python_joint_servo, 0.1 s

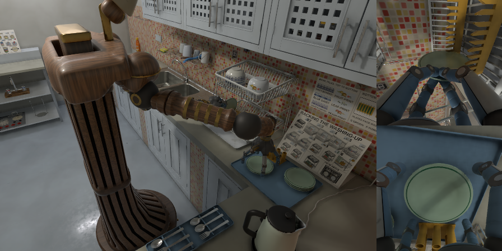R joints 59 86 -116 88 86 -64 -21, 686 -451 44, 0 0 -100, 62 78 0, 180, tips 0 -100 179, 100 0 179, 0 100 179, -100 0 179. L joints 39 34 -85 102 -30 -67 110, 836 85 156, 94 12 -31, -14 -69 -71, 6, tips 0 11 178, 11 0 178, 0 -15 177, -13 -2 178. Torso joints 406. Base. Camera -224 -1110 980, 44 72 -54, 85 -52 0
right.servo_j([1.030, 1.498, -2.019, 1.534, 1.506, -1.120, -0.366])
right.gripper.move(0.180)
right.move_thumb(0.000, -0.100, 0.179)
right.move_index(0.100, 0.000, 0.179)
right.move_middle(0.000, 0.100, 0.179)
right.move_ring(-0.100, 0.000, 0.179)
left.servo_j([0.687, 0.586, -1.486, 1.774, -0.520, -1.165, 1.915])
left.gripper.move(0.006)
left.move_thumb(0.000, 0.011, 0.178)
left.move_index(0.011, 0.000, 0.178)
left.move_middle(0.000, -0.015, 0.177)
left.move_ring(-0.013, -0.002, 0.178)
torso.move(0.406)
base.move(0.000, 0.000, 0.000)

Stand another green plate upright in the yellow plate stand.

right.servo_j([1.028, 1.488, -2.024, 1.528, 1.495, -1.114, -0.364])
right.move_middle(0.001, 0.100, 0.179)
left.servo_j([0.689, 0.585, -1.487, 1.775, -0.522, -1.162, 1.916])
left.gripper.move(0.000)
left.move_thumb(0.003, -0.006, 0.167)
left.move_index(-0.007, -0.001, 0.167)
left.move_middle(0.008, -0.004, 0.170)
left.move_ring(0.005, 0.010, 0.166)
